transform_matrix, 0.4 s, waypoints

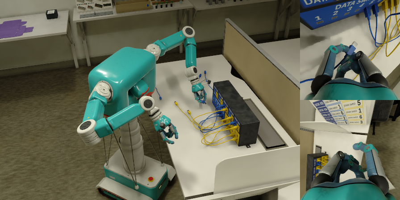R 531 -336 1024, 64 0 -77, -77 0 -64, 0, tips 0 18 96, 19 0 123, 0 -16 67, -18 0 123. L 403 321 778, 52 -22 -82, 75 -33 57, 0, tips 0 -18 96, 12 0 121, 0 16 67, -12 0 121. Base. Camera 1042 -1275 2014, -45 68 -58, 85 52 -7
right matrix: -0.002 -0.766 0.643 0.531 -1.000 -0.001 -0.004 -0.336 0.004 -0.643 -0.766 1.024; gripper: 0.000; thumb: 0.000 0.018 0.096; index: 0.019 0.000 0.123; middle: 0.000 -0.016 0.067; ring: -0.018 0.000 0.123
left matrix: 0.401 0.755 0.519 0.403 0.916 -0.331 -0.225 0.321 0.002 0.566 -0.824 0.778; gripper: 0.000; thumb: 0.000 -0.018 0.096; index: 0.012 0.000 0.121; middle: 0.000 0.016 0.067; ring: -0.012 0.000 0.121
base: 0.000 0.000 0.000

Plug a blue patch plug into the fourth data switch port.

right matrix: -0.002 -0.766 0.643 0.531 -1.000 -0.001 -0.004 -0.336 0.004 -0.643 -0.766 1.023; thumb: 0.000 0.024 0.085; index: 0.018 0.000 0.123; middle: 0.000 -0.016 0.076
left matrix: -0.015 0.817 0.577 0.431 1.000 0.010 0.011 0.293 0.003 0.577 -0.817 0.776; thumb: 0.000 -0.023 0.085; index: -0.002 0.000 0.113; middle: 0.000 0.016 0.075; ring: 0.002 0.000 0.113
